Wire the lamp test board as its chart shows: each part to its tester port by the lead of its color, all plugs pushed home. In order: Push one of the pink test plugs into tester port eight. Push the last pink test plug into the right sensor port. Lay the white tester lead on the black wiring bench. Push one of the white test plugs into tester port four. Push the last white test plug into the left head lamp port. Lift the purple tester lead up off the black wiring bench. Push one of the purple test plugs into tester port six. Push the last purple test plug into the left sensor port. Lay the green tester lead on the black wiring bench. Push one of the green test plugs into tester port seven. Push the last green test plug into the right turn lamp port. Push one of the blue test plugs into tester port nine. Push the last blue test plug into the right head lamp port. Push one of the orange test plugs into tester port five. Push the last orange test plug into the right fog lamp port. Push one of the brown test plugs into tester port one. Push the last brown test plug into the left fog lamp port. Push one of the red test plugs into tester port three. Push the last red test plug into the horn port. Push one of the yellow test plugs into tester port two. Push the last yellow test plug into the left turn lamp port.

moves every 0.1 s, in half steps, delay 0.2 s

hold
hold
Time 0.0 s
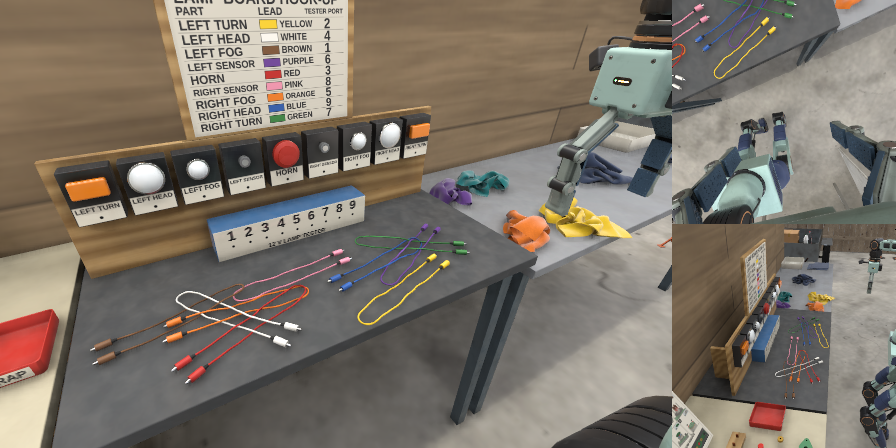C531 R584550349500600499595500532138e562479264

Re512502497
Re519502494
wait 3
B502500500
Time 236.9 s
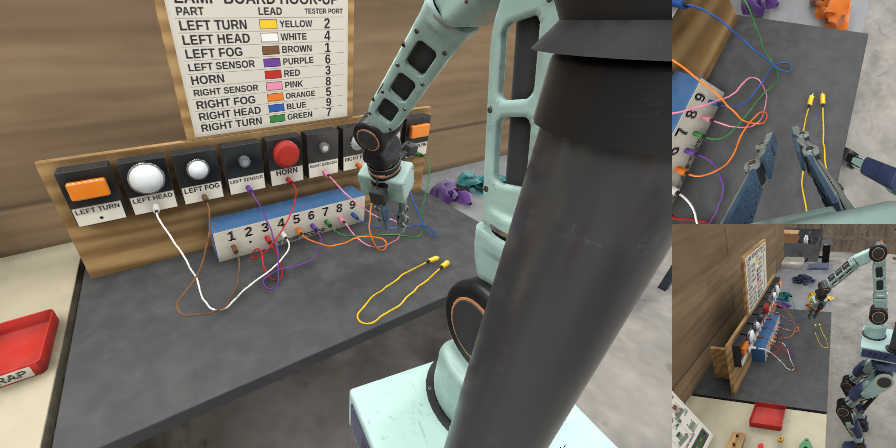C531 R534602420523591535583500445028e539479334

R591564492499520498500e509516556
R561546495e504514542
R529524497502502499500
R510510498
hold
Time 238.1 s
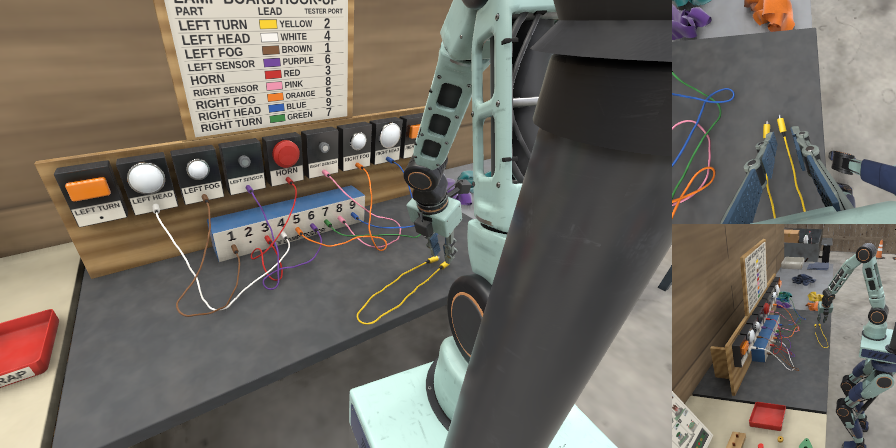C531 R562620418532590529566500425028e540484348

hold
hold
R501506502500500500493
R504514505
R506524509
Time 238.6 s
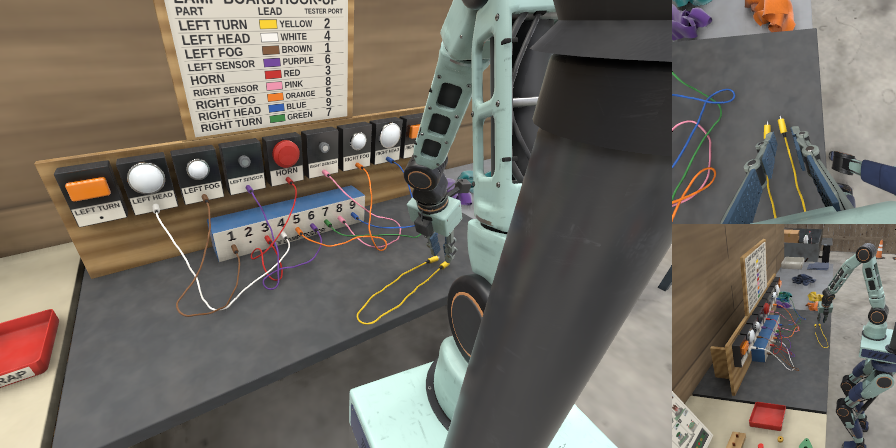C531 R562620419532590529566500425027e540484349

R509534512
R510538513
R511536513
R508524510
R504514505
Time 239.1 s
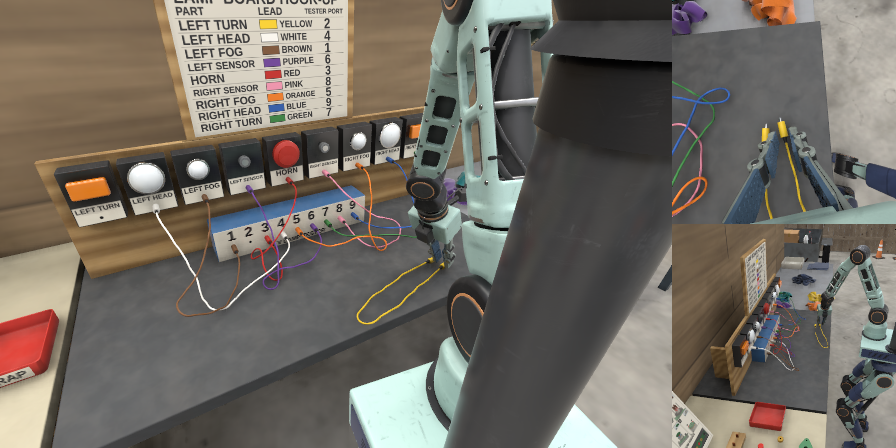C531 R564627421532590528566500425021e538488357

R500506500
hold
R500500500
R502500499500500500479
hold
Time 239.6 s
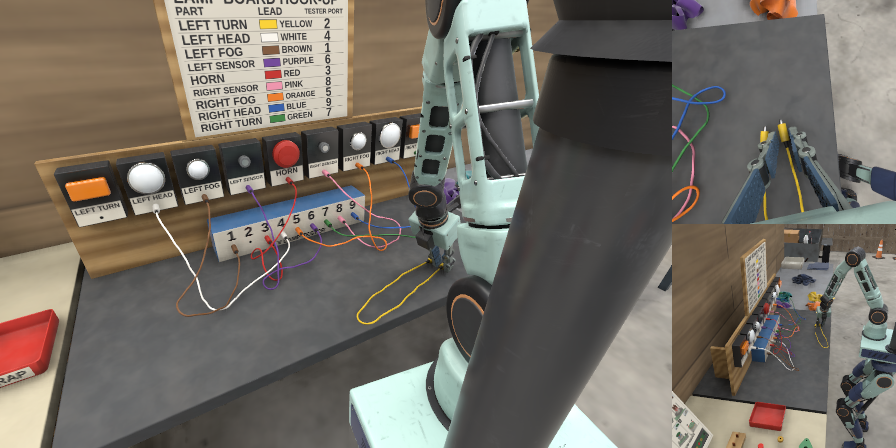C531 R565631422532590529566500425021e535490361

R500500500
hold
hold
hold
hold
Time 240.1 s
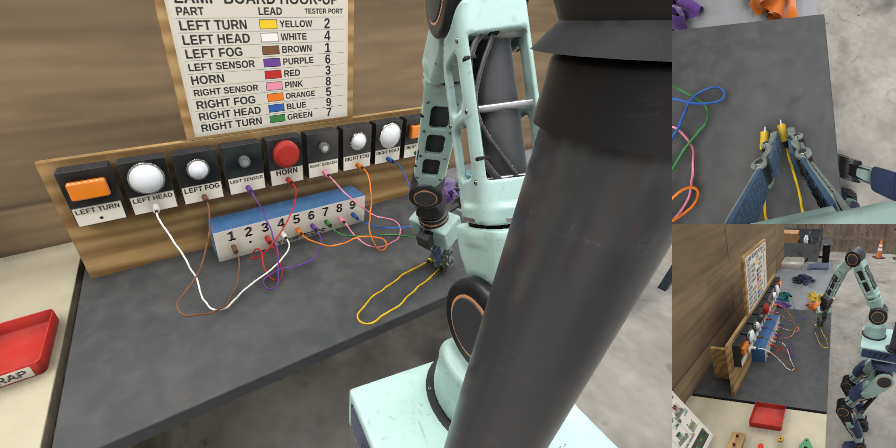C531 R565631422532590529566500425012e535490361

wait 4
R499500498
hold
R500500500
hold
hold
R498492501
R494478502
R486450503500498500500
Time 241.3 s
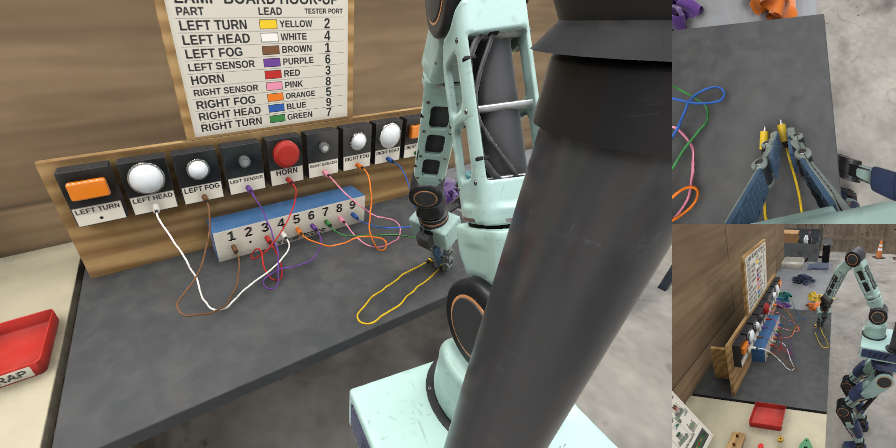C531 R565631422532590529566500425012e535490361

R474426506498492501500
R447414502498482501500
R421420495500472500500
R398442487500460500500
R387468480500452500500
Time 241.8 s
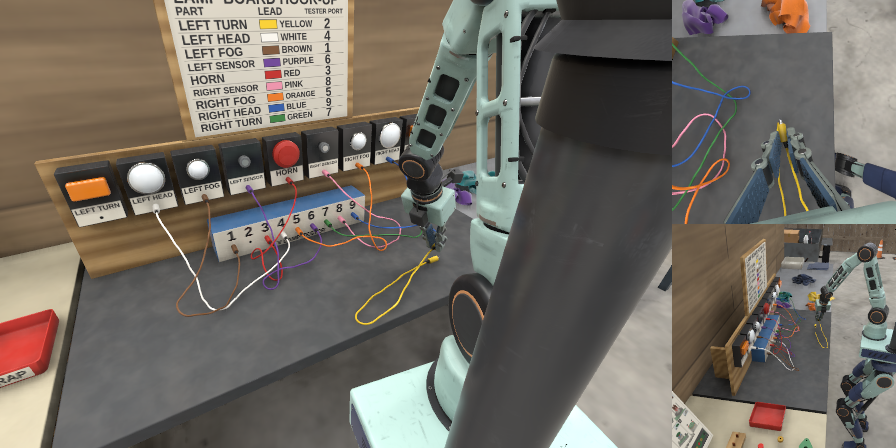C531 R556613423529590532573500432012e541483347

R379486477500448500500
R373492473498448501500
R373494473498448501500
R375496472498448501500
R376496474499448503500
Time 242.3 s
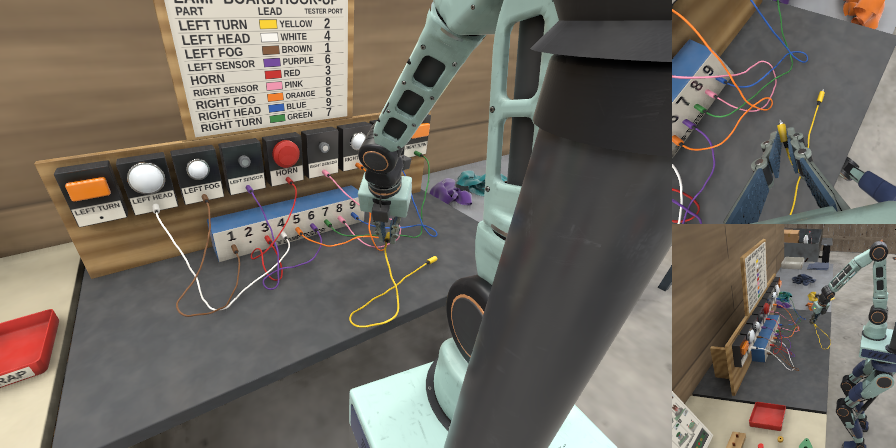C531 R524606416513590541596499471012e540479332

R376492476499448503500
R379490477499448503500
R376490476498448501500
R376490480500452500500
R377492488501460502500
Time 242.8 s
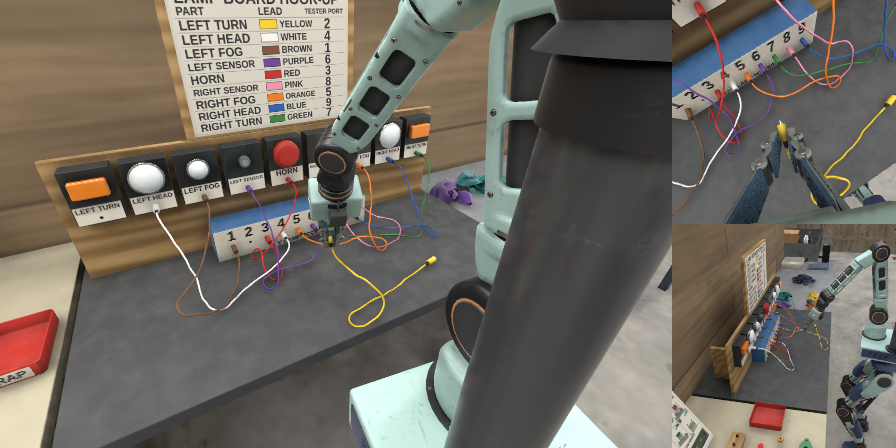C531 R491603409492590542598500520012e537479330

R377496506499474503500
R382500527499486503500
R398508558e453536583
R416518581501498502500
R436544588
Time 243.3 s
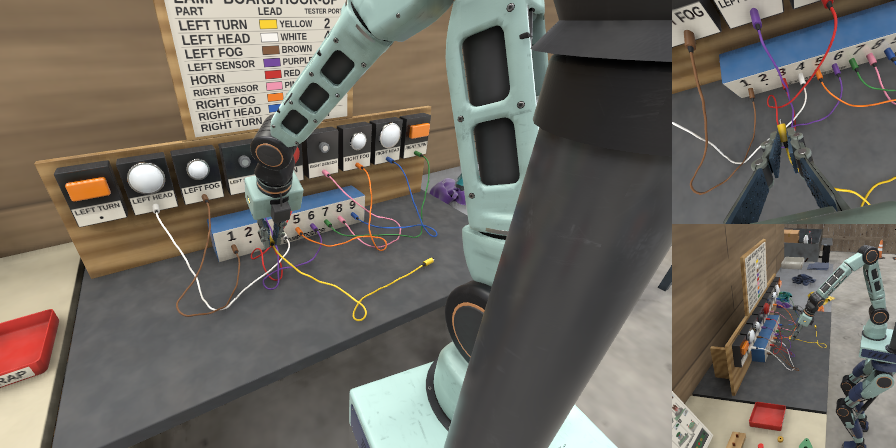C531 R458602411482591538589500545012e529483342

R454570579
R475578557
R492570535
R500546517
R503522507
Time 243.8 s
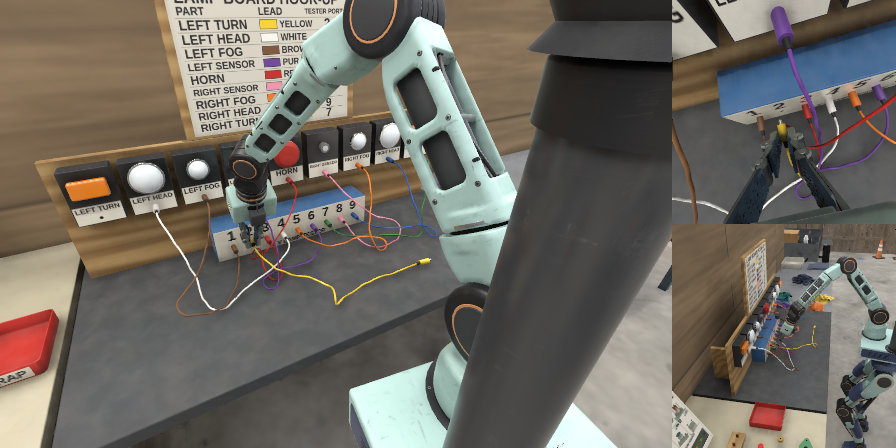C531 R444618430481591537589500545012e515497364

R503508503
hold
hold
hold
R498500507
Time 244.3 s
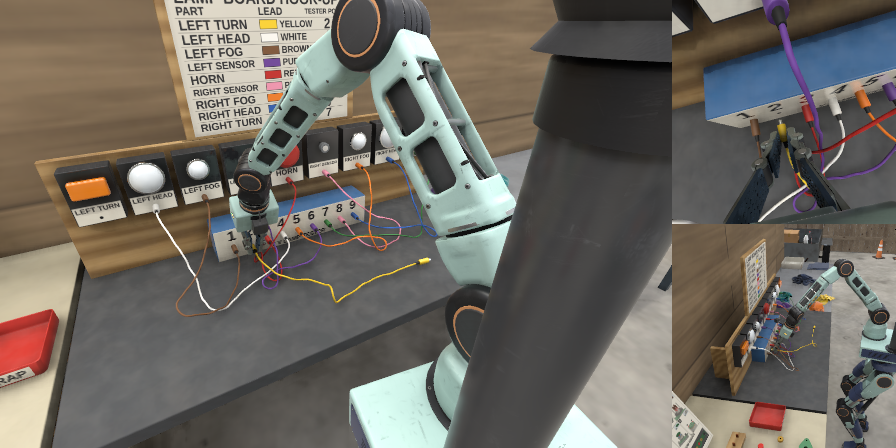C531 R444623431480590538589500545012e511501366

R496502512
R497502514
R495500515
R493498516
R490498517
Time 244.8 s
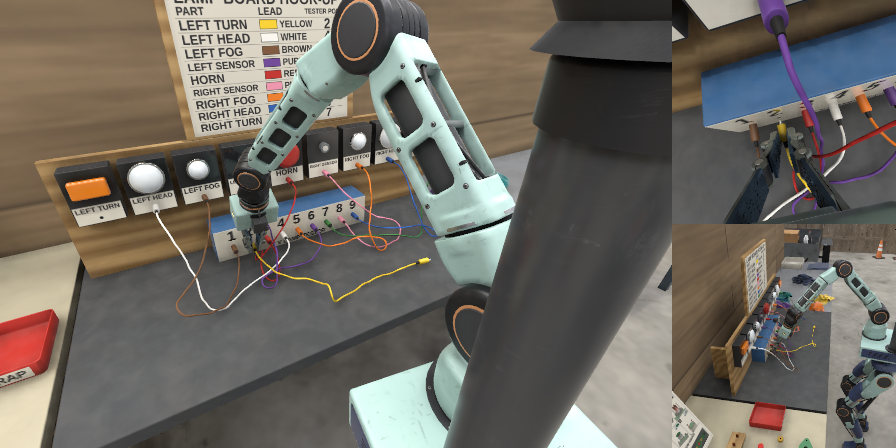C531 R444623434481591538589500545012e511502368

R490500519
R489500522
R489500522
R494500513
R497500508
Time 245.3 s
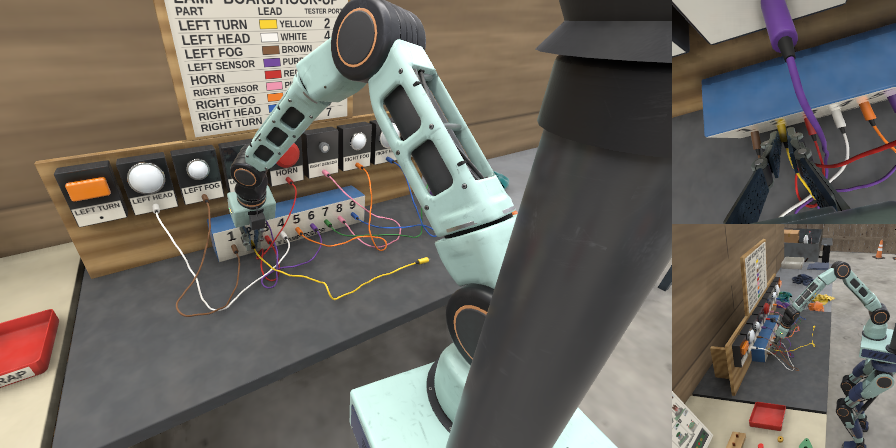C531 R442623436482591537589500545012e511504370

R499500503
R498498501
hold
hold
R500498500
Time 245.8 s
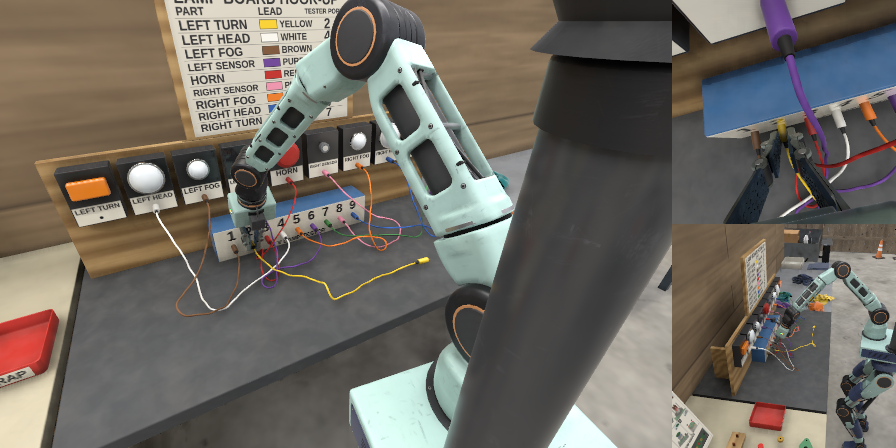C531 R442623436481591538589500545012e511504370

R501498497
R500498496
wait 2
R499498498500500500515
hold
R500500500
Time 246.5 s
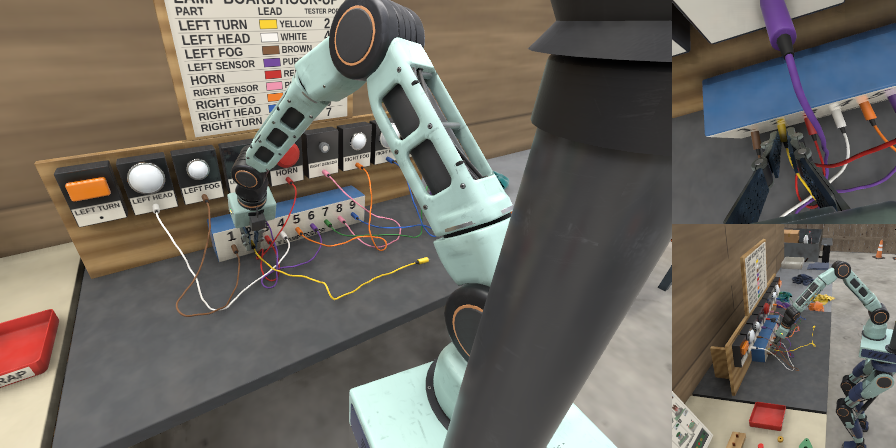C531 R442623436481590538589500545012e511503369

hold
hold
hold
hold
hold
R500492496
